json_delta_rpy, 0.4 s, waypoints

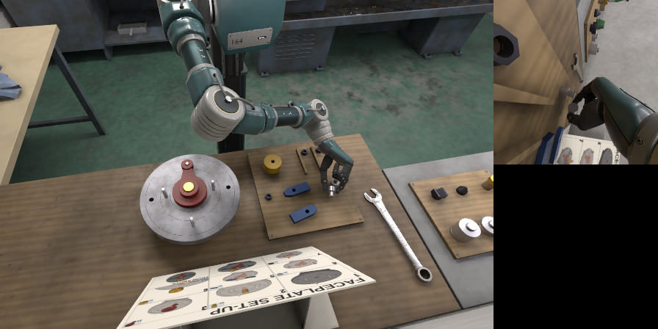R 520 149 33, 69 -43 -58, 53 85 0, 9, tips 15 29 124, 16 63 125, 6 44 66, -10 41 58, -21 40 53. Base. Camera 840 -230 734, -55 19 -82, 30 95 2

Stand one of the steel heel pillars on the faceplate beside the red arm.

{"arm": {"position": {"x": 0.0, "y": 0.2, "z": 5.5}, "grip": 0.00, "thumb": {"thumb_x": 0.9, "thumb_y": 13.8, "thumb_z": -3.7}, "index": {"index_x": 1.9, "index_y": -13.2, "index_z": -4.1}, "middle": {"middle_x": 0.0, "middle_y": 1.0, "middle_z": -2.0}, "ring": {"ring_x": -1.0, "ring_y": 1.0, "ring_z": -2.0}, "little": {"little_x": 0.1, "little_y": 0.6, "little_z": -1.3}}, "base": {"forward": 0.2, "left": -0.3, "turn_left": 0.0}}
